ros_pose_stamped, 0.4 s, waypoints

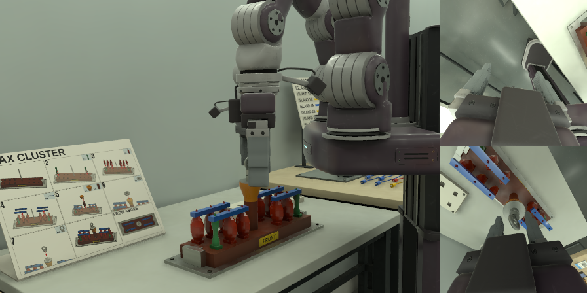R 286 -49 1035, 0 0 -100, -35 93 0, 48. L 239 410 1093, 1 -1 -100, 0 -100 1, 94. Base. Camera 206 1124 1222, 13 -98 -12, -99 -13 -3
right_pose: {position: {x: 0.2859, y: -0.0486, z: 1.0347}, orientation: {x: -0.180, y: 0.984, z: -0.001, w: 0.001}}
right_gripper: {position: 0.0477}
left_pose: {position: {x: 0.2395, y: 0.4097, z: 1.0929}, orientation: {x: 1.000, y: 0.000, z: 0.003, w: 0.004}}
left_gripper: {position: 0.0940}
base: {forward: 0.0000, left: 0.0000, turn_left: 0.000}

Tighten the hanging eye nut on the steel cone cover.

right_pose: {position: {x: 0.2859, y: -0.0484, z: 1.0349}, orientation: {x: -0.180, y: 0.984, z: -0.002, w: 0.000}}
right_gripper: {position: 0.0077}
left_pose: {position: {x: 0.2394, y: 0.4097, z: 1.0929}, orientation: {x: 1.000, y: 0.000, z: 0.003, w: 0.004}}
